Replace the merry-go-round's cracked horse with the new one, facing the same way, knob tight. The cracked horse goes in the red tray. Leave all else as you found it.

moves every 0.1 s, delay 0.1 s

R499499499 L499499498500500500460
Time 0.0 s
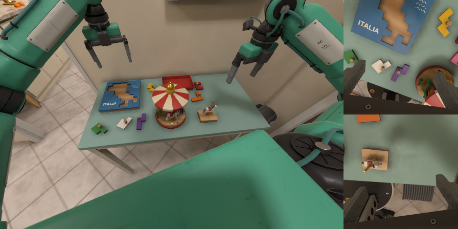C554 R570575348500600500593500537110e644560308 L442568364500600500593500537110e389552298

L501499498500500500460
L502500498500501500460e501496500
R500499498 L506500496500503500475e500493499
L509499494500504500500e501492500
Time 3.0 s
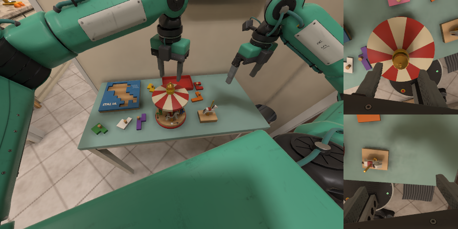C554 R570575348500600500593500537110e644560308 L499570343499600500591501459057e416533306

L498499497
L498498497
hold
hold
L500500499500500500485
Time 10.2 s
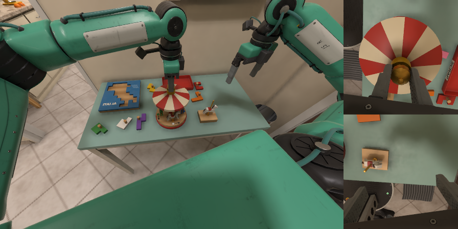C554 R570575348500600500593500537110e644560308 L500581342500600500488500599028e414533305

L499499498501493500500
L500499498500493500500
L499499498500492500500
L499498498500492500500
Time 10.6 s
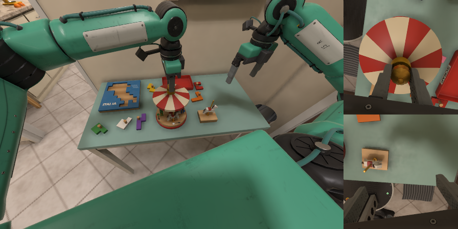C554 R570575348500600500593500537110e644560308 L500581342500600500477500597028e415527304

L499498498500493500500
L499498499500495500500
hold
hold
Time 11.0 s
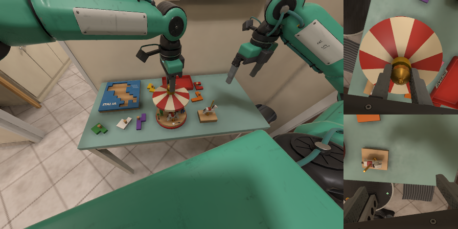C554 R570575348500600500593500537110e643560308 L500582342500600500468500595028e418513299

Le504495498
L499497499e506490496
Le504492497
hold
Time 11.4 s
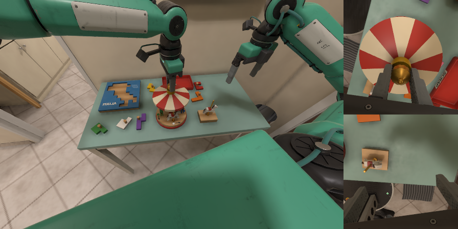C554 R570574348500600500593500537110e643560308 L500581342500600500468501595028e419510297

hold
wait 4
L499496499
hold
L500499498
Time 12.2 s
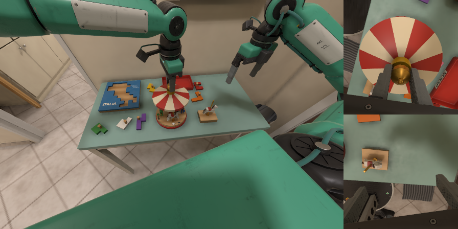C554 R570575348500600500593500537110e644560308 L500581342500600500468500595028e419510297

L500499498
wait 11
L499499498
hold
hold
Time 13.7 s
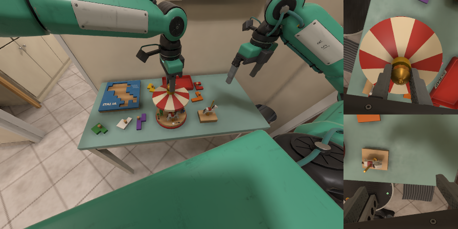C554 R570575348500600500593500537110e644560308 L500582342500600500468500595028e419510297

hold
L499499498500500500516
hold
hold
hold
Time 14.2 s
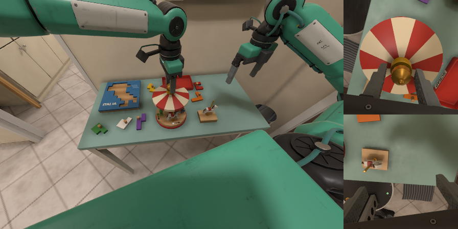C554 R570575348500600500593500537110e644560308 L499582342500600500468500595044e419510298

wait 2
L500499499500511500500
L501499499500535500500
L501499500501553500500
L500499500501559500500
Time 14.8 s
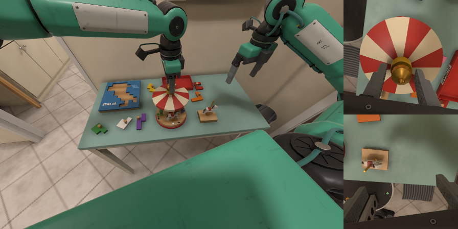C554 R570575348500600500593500537110e643560308 L500582342500600500502500600044e417515300

L499499499500560500500
L500499498500560500500
L500499498500560500500
L499500499500560500500
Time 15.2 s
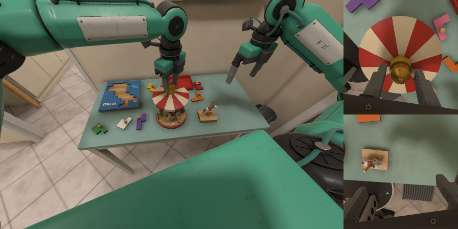C554 R570575348500600500593500537110e644560308 L500581342500600500579500561044e415525303

L499500499501560500500
L500499499501561500500
L500499499501560501500
L500499499500560501500
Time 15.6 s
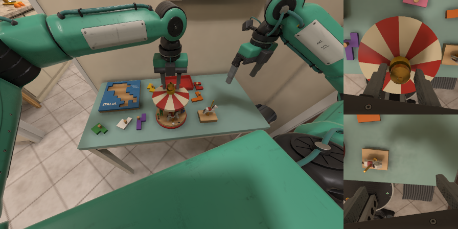C554 R570575348500600500593500537110e644560308 L500582342501600501597500476044e414532305

L500499498500560501500
L499499498500560500500
L499500498500549500500
L500499499500526500500
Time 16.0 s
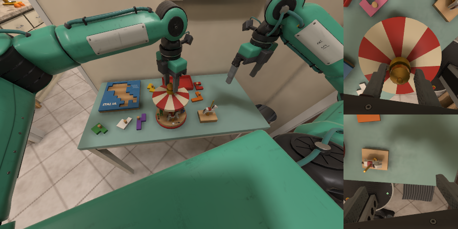C554 R570575348500600500593500537110e644560308 L500581342501600500544500410044e414538307

L500499499
hold
hold
hold
L499499499501500500496
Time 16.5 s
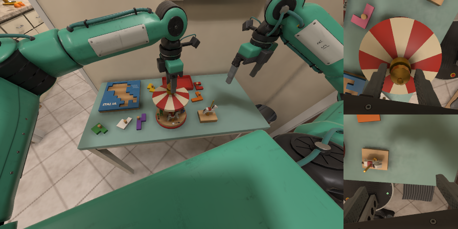C554 R570575348500600500593500537110e644560308 L500581342500600500532500405044e415538307

hold
L499499499500500500496
hold
L500499498500500500496
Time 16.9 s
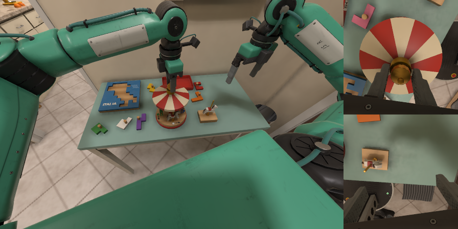C554 R570575348500600500593500537110e644560308 L500581343500600501531500405036e415538307

hold
L500499498500500500496
hold
L499499499500500500496
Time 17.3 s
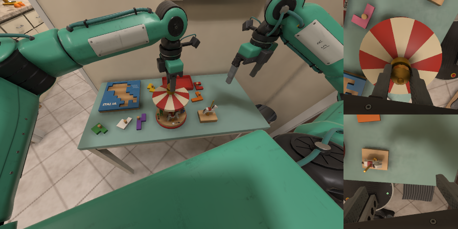C554 R570575348500600500593500537110e644560308 L500581342500600500531500405028e415538307

hold
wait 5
L499499499500489500500
L499499499500467500500
L499499498500451499500
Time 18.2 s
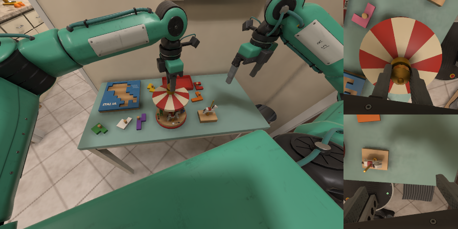C554 R570575348500600500593500537110e644560308 L500581343500600500543500410028e415538307

L499499498500445499500
L499499498500444500500
L500499498500443500500
L500499498500444500500
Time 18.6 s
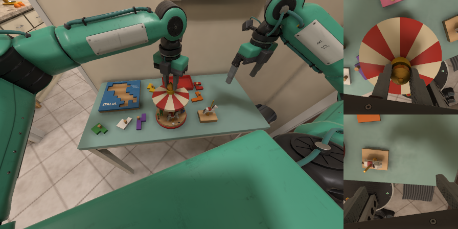C554 R570575348500600500593500537110e644560308 L500581343500600501595500470028e414536306

L500499498500444500500
L499499498500444499500
L499499498500444499500
L500499498500444499500
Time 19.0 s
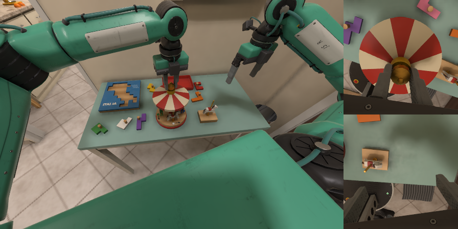C554 R570575348500600500593500537110e644560308 L500581343500600501586500551028e414533305

L500499498500444499500
L499499498500444499500
L499499498500445499500
L499499499500460500500
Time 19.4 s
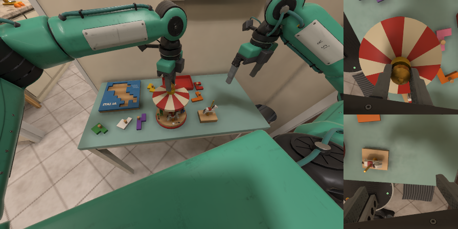C554 R570575348500600500593500537110e644560308 L500581342500600500521500598028e414530304

L500499499500478500500
L500499499500487500500
L499499499500489500500
L500499498500489500500
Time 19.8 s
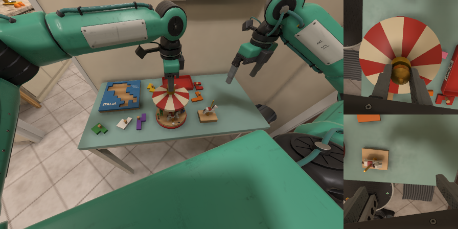C554 R570575348500600500593500537110e644560308 L500581342500600500487500599028e414528304

L500499498500489500500
L500499498500489500500
L499499498500491500500
hold
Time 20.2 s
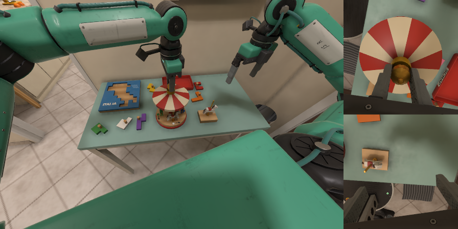C554 R570575348500600500593500537110e644560308 L500581342500600500471500596028e418515299

L499498499
L499499500500500499500
hold
hold
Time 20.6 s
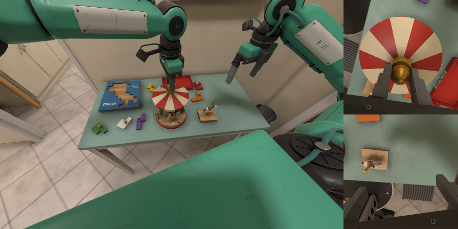C554 R570575348500600500593500537110e644560308 L500581342500600500468500595028e418514299

L500498498500500500500e505492497
L500497498e506489496
Le504494498
hold
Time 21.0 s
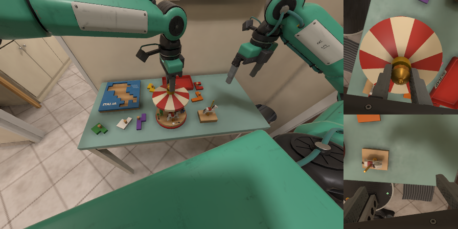C554 R570575348500600500593500537110e644560308 L500581342500600500468500595028e419511298

hold
L499499498500500500516
hold
hold
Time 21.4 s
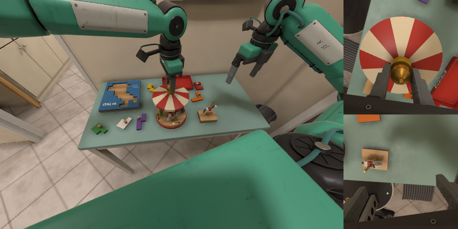C554 R570575348500600500593500537110e644560308 L500581342500600500468500595044e419511298

hold
hold
L500499499500513500500
L500499499500537500500
L500499499500554500500
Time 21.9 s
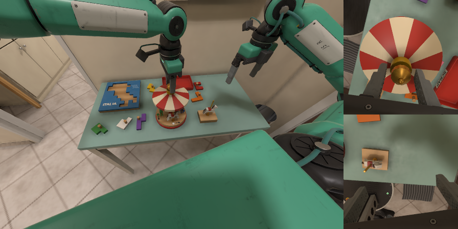C554 R570575348500600500593500537110e644560308 L500581342500600500483500599044e418514299

L500500499501559500500
L500500499501560500500
L499499499500560500500
L499499499500561500500
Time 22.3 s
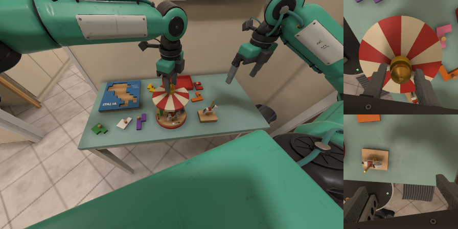C554 R570575348500600500593500537110e644560308 L500581342500600500565500576044e415523303

L500499499500560500500
L500499499500560500500
L500499498501560501500
L499499498501561500500
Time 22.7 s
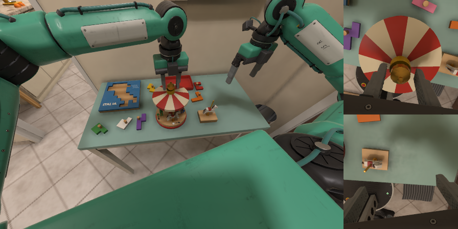C554 R570575348500600500593500537110e644560308 L500581342500600500600500497044e414531305

L499499499500561500500
L499500499500560501500
L500500499501560500500
L500499499501547500500
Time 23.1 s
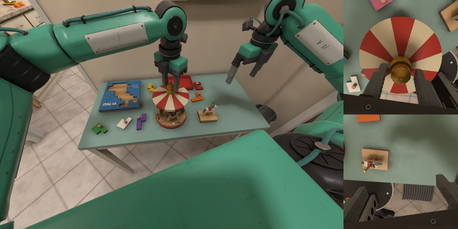C554 R570575348500600500593500537110e644560308 L500582342500600501559500420044e414538307

L499499498500523500500
L500499498
hold
hold
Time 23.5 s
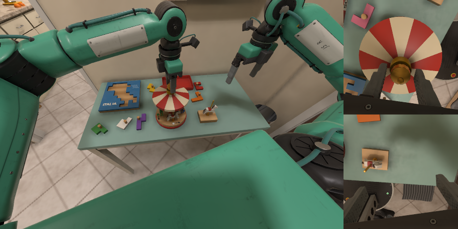C554 R570575348500600500593500537110e644560308 L500581342501600500531500405044e414539307

hold
L499499499500500500496
hold
hold
L500499498501500500496
